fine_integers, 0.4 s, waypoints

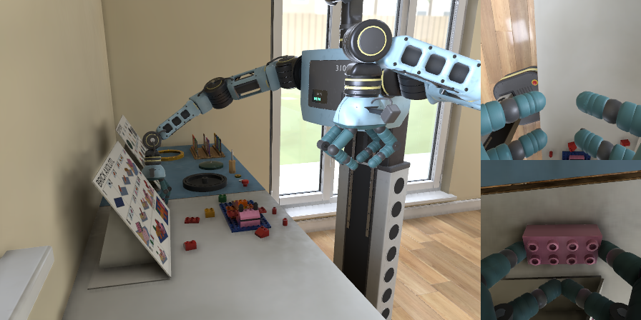R 527 -438 25, 11 23 -97, -91 42 0, 57, tips 19 -35 131, 19 38 131, -19 6 124, -19 -6 123. L 423 338 318, 0 1 -100, 94 -34 0, 22, tips 19 19 109, 19 -19 109, -19 -19 109, -19 19 109. Base. Camera 941 733 511, -54 -80 -27, -83 56 -1
52689,-43786,2465,-15664,24602,2005,5694,1862,-3509,13056,1857,3805,13116,-1857,622,12352,-1857,-587,12339,42258,33845,31795,-25653,-18056,-74,2214,1854,1909,10923,1857,-1925,10906,-1857,-1914,10893,-1857,1940,10932,0,0,0

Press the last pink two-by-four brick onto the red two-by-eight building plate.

52729,-43749,2978,-15666,24601,2004,4304,1862,-2513,12958,1857,2024,12915,-1857,2298,13000,-1857,-2255,12988,42253,33849,31795,-25655,-18059,-75,2233,1854,1880,10913,1857,-1947,10919,-1857,-1936,10906,-1857,1940,10940,-18,5,1
